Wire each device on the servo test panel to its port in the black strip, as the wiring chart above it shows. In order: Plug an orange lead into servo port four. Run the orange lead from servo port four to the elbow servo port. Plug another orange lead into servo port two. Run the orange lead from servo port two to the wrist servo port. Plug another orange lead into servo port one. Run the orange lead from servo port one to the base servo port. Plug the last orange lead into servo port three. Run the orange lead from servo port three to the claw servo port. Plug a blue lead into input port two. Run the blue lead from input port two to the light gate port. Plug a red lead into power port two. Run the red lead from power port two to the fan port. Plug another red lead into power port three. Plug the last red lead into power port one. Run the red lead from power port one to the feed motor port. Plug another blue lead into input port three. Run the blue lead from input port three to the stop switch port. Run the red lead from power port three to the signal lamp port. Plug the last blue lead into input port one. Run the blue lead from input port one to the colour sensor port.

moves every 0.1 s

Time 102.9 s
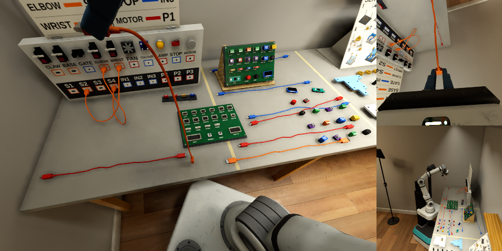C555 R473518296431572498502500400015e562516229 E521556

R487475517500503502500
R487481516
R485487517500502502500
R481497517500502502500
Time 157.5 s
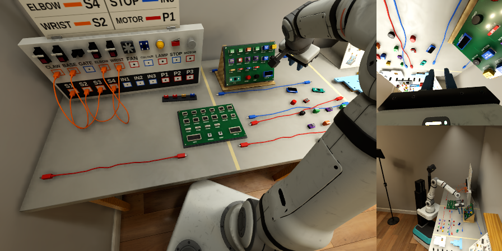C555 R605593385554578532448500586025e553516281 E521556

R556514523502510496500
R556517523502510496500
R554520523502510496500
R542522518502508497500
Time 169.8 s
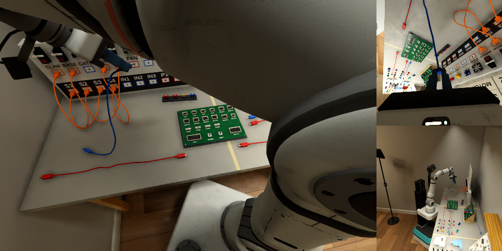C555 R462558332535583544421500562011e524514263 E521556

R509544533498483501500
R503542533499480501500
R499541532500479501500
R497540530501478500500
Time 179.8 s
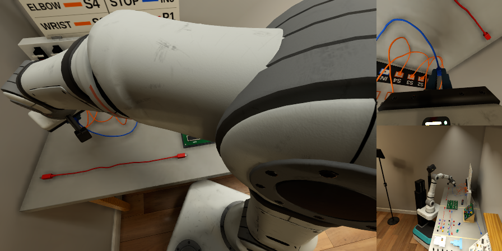C555 R411594322460584535434500425011e516517265 E521556

R501484521500521500500
R500486526500521500500
R500487532500520500500
R499490539500520500500
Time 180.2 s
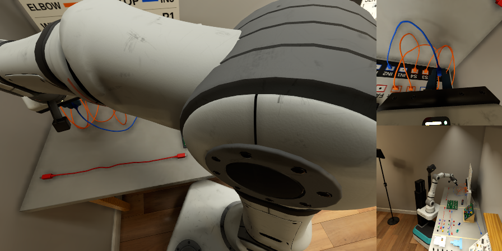C555 R411588332472585545415500447011e511519268 E521556

R498492543501520501500
R497495548501520501500
R497497550501519500500
R496500546501514500500
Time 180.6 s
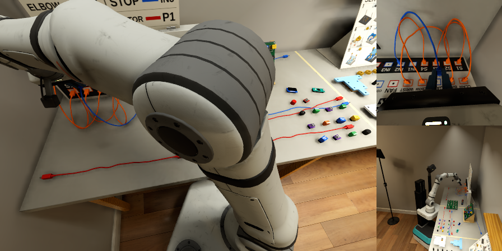C555 R410586349483584551405499469011e500526277 E521556

R496503537501509500500
R497504527501505500500
R497504518
R499502509
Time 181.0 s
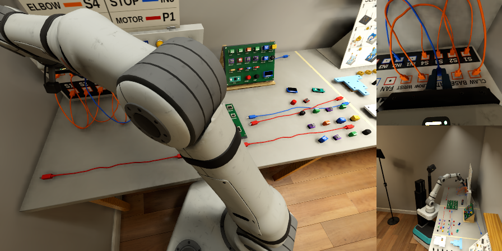C555 R409587363490584553402500481011e494532284 E521556

hold
R500500499
hold
hold
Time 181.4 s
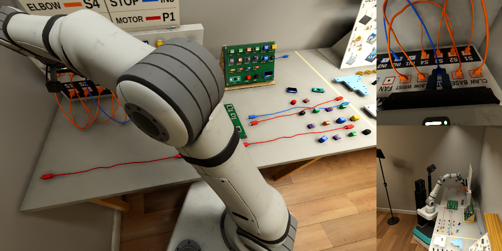C555 R409588364490584554402500481011e494532284 E521556

hold
R500500501
R499501503
R498502504
R498502505
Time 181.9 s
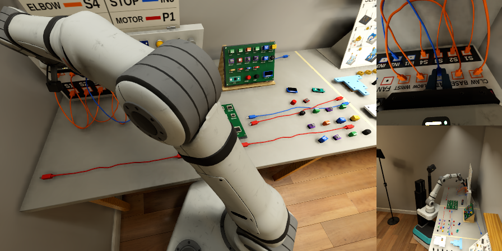C555 R408588365490584553402500481011e493533285 E521556

R499501505
R500501506
R499501506
R499500507
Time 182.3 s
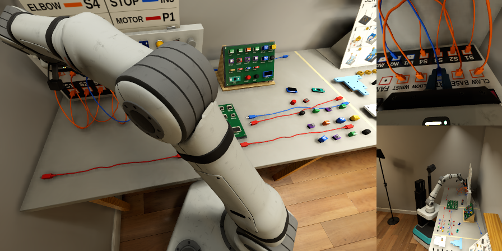C555 R408588367490584553402500481011e492534286 E521556

R498500509
R498500512501500500500
R500501501500500500500
R500501502502500501500
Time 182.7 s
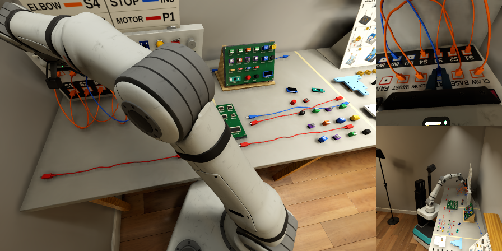C555 R408588367491585551402501482011e491534287 E521556

hold
hold
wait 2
R500498499501499500500
R500498498502499500500
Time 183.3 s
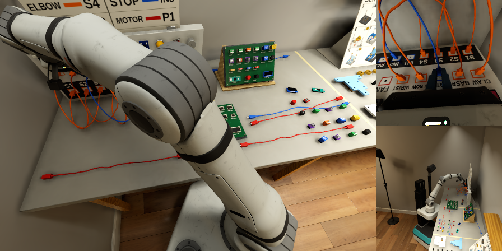C555 R408589367491584553402501482011e492534286 E521556

R501497496
R501497495
R501498496
R500498496
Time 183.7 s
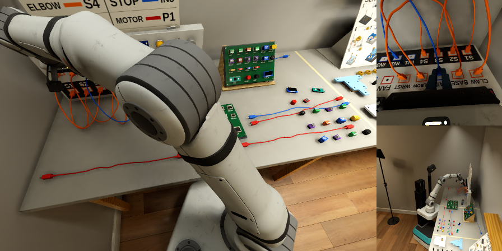C555 R408588365490583554402501481011e493533285 E521556

hold
hold
hold
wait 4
R501500501499500500500
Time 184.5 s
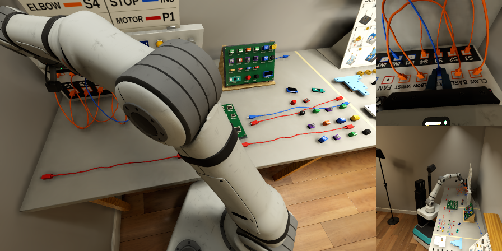C555 R408588365490584554402501481011e493532284 E521556

R501501502497500499500
R501502504497500499500
R500503505
R499503506
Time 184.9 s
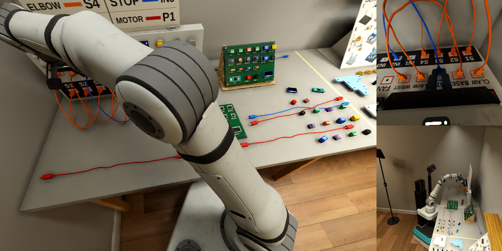C555 R408588366491585551402501481011e492534286 E521556

R499501506
R499500506
R499499506
R499499507
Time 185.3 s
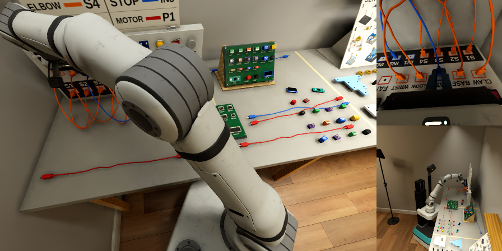C555 R408589368491586551402501481011e491535288 E521556

R499499508
R499499509
R498499510
R498500512
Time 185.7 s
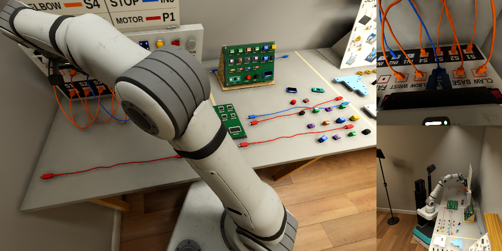C555 R408589369491586550402501481011e490536289 E521556

R500501501500500500500
R500501499501500500500
R501501497501500500500
hold
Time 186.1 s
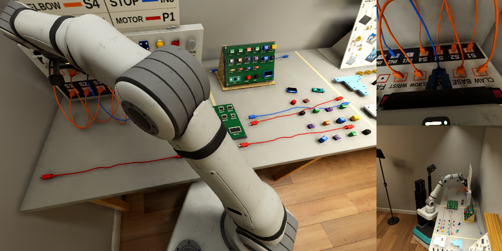C555 R408589370491585551402501481011e490536289 E521556

hold
hold
R500500500500500500500
R500500502
R500500503
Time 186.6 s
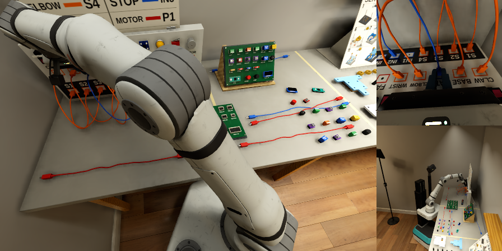C555 R408589370491585551402501481011e490536289 E521556

hold
hold
hold
R500500501500500500500
hold
hold
hold
R500500500
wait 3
R500500500500500500511
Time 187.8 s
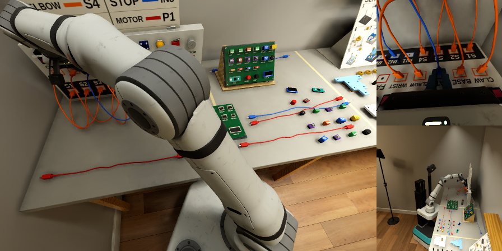C555 R408589370491586550402501481011e490536289 E521556

hold
hold
hold
hold
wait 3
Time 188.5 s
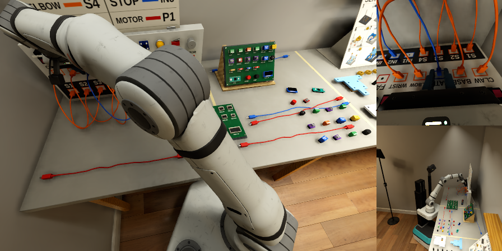C555 R408589370491586550402501481022e490536289 E521556

R502491492501501500500
R505484481501502500500
R510483464501506501500
R516492452500511501500
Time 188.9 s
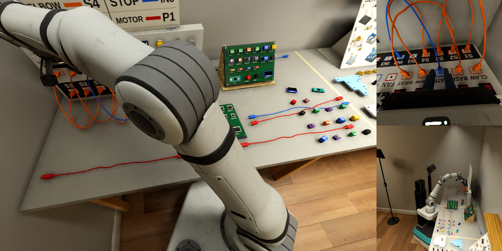C555 R410584363492585552401501485022e493532284 E521556

R520501445500515500500
R522508445500517500500
R522514447500519500500
R523517447500520500500
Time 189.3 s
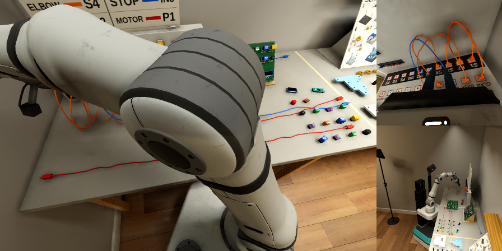C555 R418586340504585553400500508022e500524272 E521556

R523518448500521500500
R523519449500521500500
R524518451500521499500
R526516453500521499500
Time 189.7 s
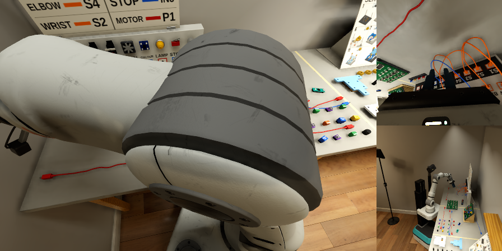C555 R428594320519584550407500536022e503521265 E521556

R529513458500521499500
R531509462500521500500
R534505469500521500500
R538499476500521499500
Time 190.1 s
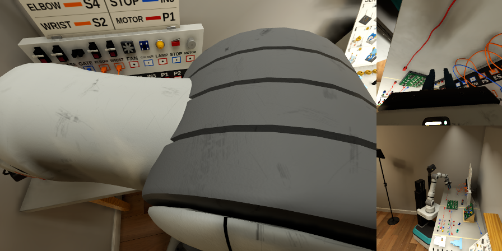C555 R441597304533584544421499561022e508519260 E521556

R543491487499522499500
R547484497499522499500
R550483503500521498500
R549486505500521497500
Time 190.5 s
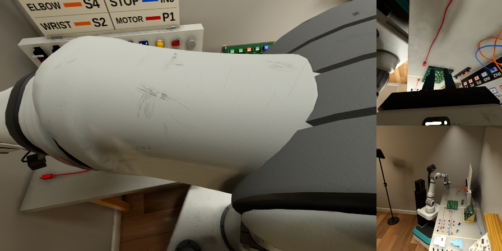C555 R459592301545583532442500582022e518515260 E521556

R545496503501521497500
R541506501501521497500
R536520498501520497500
R531530497501519496500
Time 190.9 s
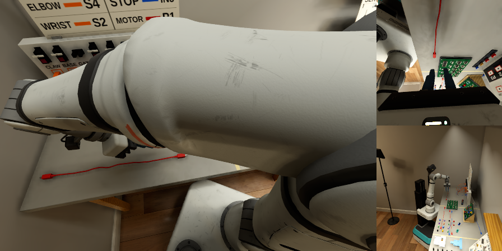C555 R475593302555581521465500594022e525514260 E521556

R521532498501513497500
R511527498501507498500
R504515499
hold
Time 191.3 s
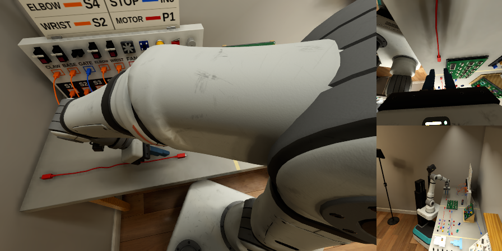C555 R483605301561578512481500598022e522515262 E521556

hold
hold
hold
R509509502
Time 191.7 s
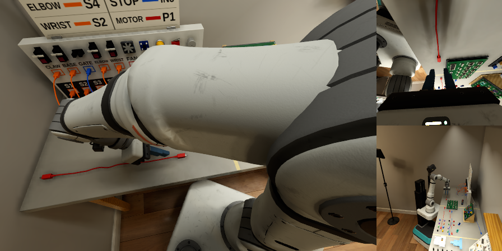C555 R483605301561579513480499598022e522515262 E521556

R519519504499501501500
R524525505
R522527505
R514528503500501500500
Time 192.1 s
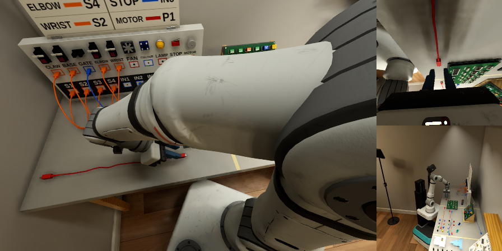C555 R492616303560579511482500598022e524514263 E521556

R507527502
R501520501
R500512500
R500505500
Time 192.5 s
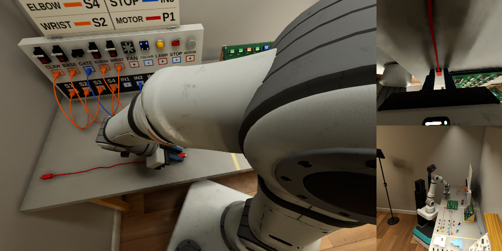C555 R492623303560579511482500598022e520516265 E521556

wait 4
R500502500500500500478
hold
hold
hold
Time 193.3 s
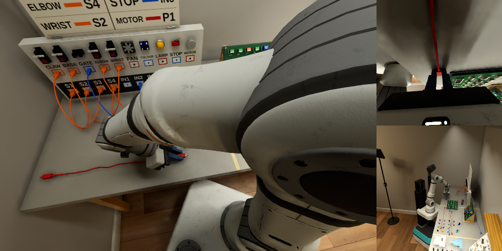C555 R492623303561579510483501598013e520516266 E521556

hold
hold
hold
hold
R500489503501499501500
